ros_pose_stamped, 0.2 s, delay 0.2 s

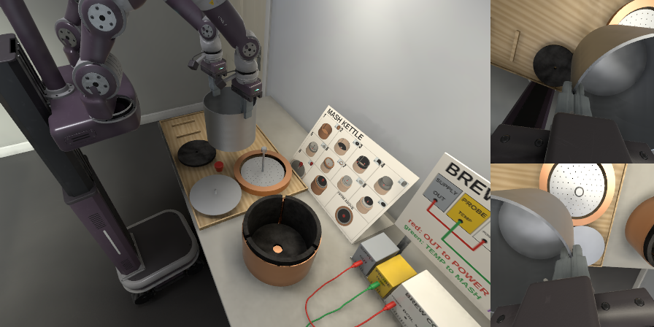R 439 -322 321, 1 0 -100, 12 -99 0, 4. L 418 -137 320, 0 0 -100, 12 -99 0, 4. Base. Camera 35 -953 819, 38 61 -70, 85 -53 0
right_pose: {position: {x: 0.4388, y: -0.3216, z: 0.3212}, orientation: {x: -0.998, y: -0.060, z: -0.003, w: 0.002}}
right_gripper: {position: 0.0039}
left_pose: {position: {x: 0.4178, y: -0.1369, z: 0.3201}, orientation: {x: -0.998, y: -0.060, z: 0.002, w: 0.001}}
left_gripper: {position: 0.0039}
base: {forward: 0.0000, left: 0.0000, turn_left: 0.000}

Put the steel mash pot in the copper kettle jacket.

right_pose: {position: {x: 0.4333, y: -0.3348, z: 0.3275}, orientation: {x: -0.998, y: -0.070, z: 0.001, w: -0.001}}
right_gripper: {position: 0.0000}
left_pose: {position: {x: 0.4093, y: -0.1514, z: 0.3258}, orientation: {x: -0.998, y: -0.065, z: 0.001, w: 0.000}}
left_gripper: {position: 0.0003}
base: {forward: 0.0000, left: -0.0001, turn_left: 0.000}
